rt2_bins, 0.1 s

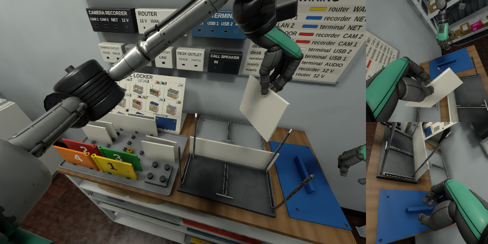R 448 -400 192, 0 0 -100, 50 87 0, 25, tips 15 27 124, 21 67 126, 4 67 125, -12 67 122, -27 70 109. L 462 -88 428, 0 -1 -100, -36 93 -1, 1, tips 15 -39 125, 21 -56 126, 4 -55 125, -13 -53 122, -28 -52 109. Base. Head 15 40. Camera 97 23 614, 72 20 -67, 27 -96 -1

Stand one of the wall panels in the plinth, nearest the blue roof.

0 128 128 128 128 128 128 191 128 128 128 128 128 128 128 128 128 128 128 128 128 128 128 126 112 127 128 129 113 255 128 128 128 128 128 128 128 128 128 128 128 128 128 128 128 128 128 128 128 128
